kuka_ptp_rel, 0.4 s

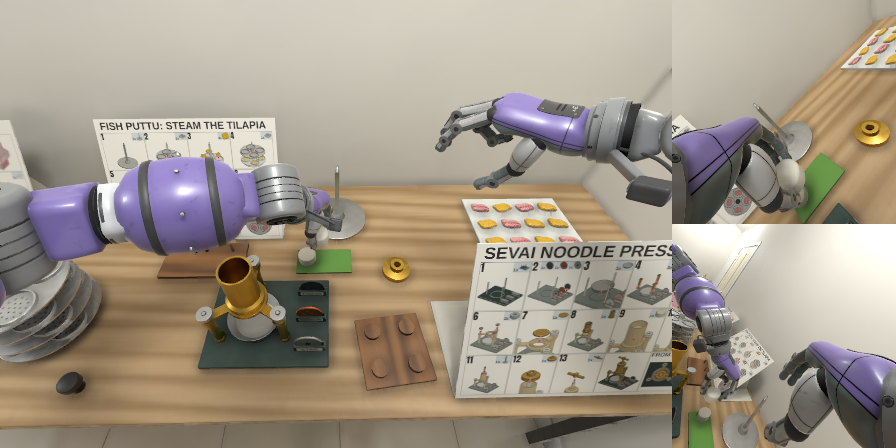R joints 33 59 -10 119 90 -52 -19, 449 -183 362, 32 39 -86, 56 66 50, 60, tips 15 10 124, 24 85 125, 7 85 125, -10 40 66. L joints 80 33 -92 101 36 -62 65, 496 37 151, 1 1 -100, -96 27 0, 36, tips 15 -20 125, 24 -71 125, 6 -70 125, -10 -43 56. Torso joints 526. Base. Head 0 48. Camera 99 0 620, 67 0 -74, 0 -100 0

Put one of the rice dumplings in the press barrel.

R: PTP_REL {A1 -0.10, A2 -0.07, A3 -0.09, A4 -0.11, A5 -0.03, A6 0.02, A7 -0.10}
R: GRIP(59.5)
L: PTP_REL {A1 9.00, A2 11.83, A3 -1.56, A4 7.22, A5 23.51, A6 12.01, A7 -32.94}
L: GRIP(21.3)
